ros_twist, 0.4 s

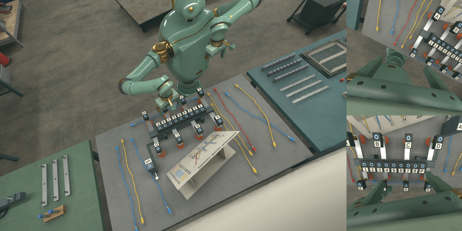R 381 -426 297, 0 0 -100, 0 -100 0, 110. L 344 -59 372, 0 0 -100, 0 -100 0, 110. Base. Camera 838 -627 1087, -45 21 -87, 61 78 -13

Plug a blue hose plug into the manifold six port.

right_twist: {linear: {x: 0.005, y: 0.004, z: -0.003}, angular: {x: 0.00, y: 0.00, z: 0.04}}
right_gripper: {position: 0.058}
left_twist: {linear: {x: 0.015, y: -0.004, z: -0.092}, angular: {x: -0.01, y: 0.22, z: 0.06}}
left_gripper: {position: 0.055}
cmd_vel: {linear: {x: 0.000, y: 0.000}, angular: {z: 0.000}}
